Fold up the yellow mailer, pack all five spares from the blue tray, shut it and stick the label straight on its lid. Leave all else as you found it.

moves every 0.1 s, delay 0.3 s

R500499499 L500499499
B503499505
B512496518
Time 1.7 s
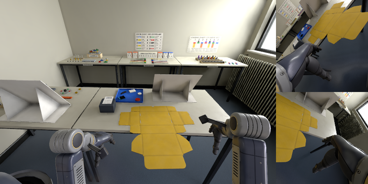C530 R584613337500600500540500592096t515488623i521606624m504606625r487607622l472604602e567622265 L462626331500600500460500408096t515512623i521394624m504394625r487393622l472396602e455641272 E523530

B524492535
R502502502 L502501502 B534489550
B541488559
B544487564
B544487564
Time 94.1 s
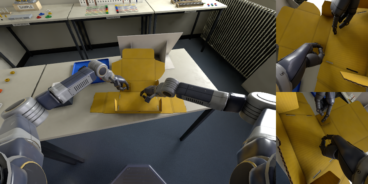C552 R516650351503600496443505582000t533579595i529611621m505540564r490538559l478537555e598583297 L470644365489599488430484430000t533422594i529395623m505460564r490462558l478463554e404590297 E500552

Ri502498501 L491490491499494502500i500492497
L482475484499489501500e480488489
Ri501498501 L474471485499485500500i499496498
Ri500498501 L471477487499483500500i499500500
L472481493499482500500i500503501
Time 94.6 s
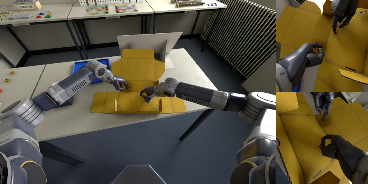C552 R516650351502600496443505582000t533579595i529610621m505540564r490538559l478537555e598582296 L467641362489599488434484427000t533422594i529388620m505460564r490462558l478463554e402590295 E500552

L477482500499482500500i500504502
Ri501497502 L488479509500485500500
L500478517500488501500e506483516
L514488525499490501500e517485526
L522498529500492500500e524490528
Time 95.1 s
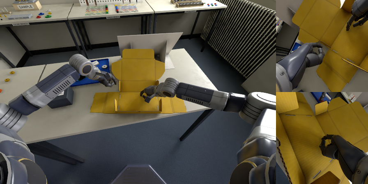C552 R516650351502600496443505582000t533579595i529610621m505540564r490538559l478537555e599583296 L454629358494599485461483410000t533422594i529389621m505460564r490462558l478463554e392586288 E500552

Ri501499501 L517501519500495500500e518496518
Ri501499500
Ri500498500
Ri500497501
Ri500498501 L499501500
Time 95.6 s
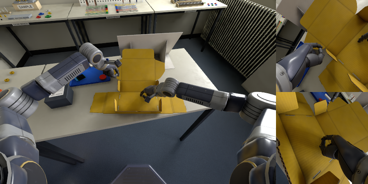C552 R516650351502600496443505582000t533579595i529610622m505540564r490538559l478537555e598582296 L461624369495598483475482405000t533422594i529390621m505460564r490462558l478463554e400579298 E500552

hold
L500506500
Ri501499500 L500515498
L500517495
L500510492
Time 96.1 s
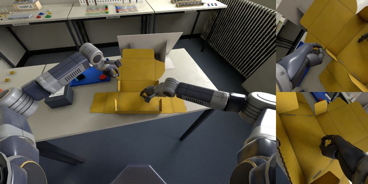C552 R516650351502600496443505582000t533579595i529610622m505540564r490538559l478537555e598582296 L461624369495599483475483405000t533422594i529390621m505460564r490462558l478463554e400580299 E500552

Ri501498501 L500501489
L500497486
Ri501497501 L500496484
L499497483
L499498482e492499493
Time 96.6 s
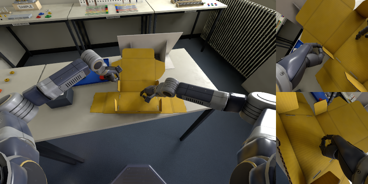C552 R516650351502600496443505582000t533579595i529611621m505540564r490538559l478537555e598582296 L461629365495599484475483405000t533422594i529390621m505460564r490462558l478463554e399583296 E500552

L500498482e492498493
Ri500497501 L500499486
Li501502501
hold
hold
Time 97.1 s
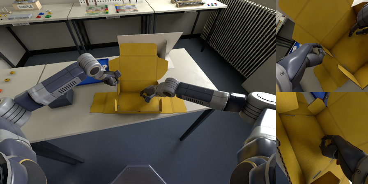C552 R516650351502600496443505582000t533579595i529610621m505540564r490538559l478537555e598582296 L461627356496599484475483405000t533422594i529389621m505460564r490462558l478463554e395584292 E500552

hold
hold
L499501501i500501500
hold
Ri501496502 Li499501500
Li499501500
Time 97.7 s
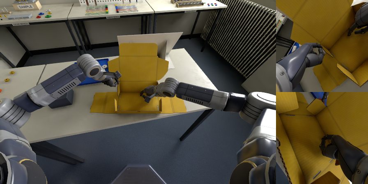C552 R516650351502600496443505582000t533579595i529610621m505540564r490538559l478537555e598582296 L461627355495599484475483405000t533422594i529390621m505460564r490462558l478463554e394584291 E500552

hold
L499501500
hold
R501501497 L499498502
R503485497i500496501 L497493507
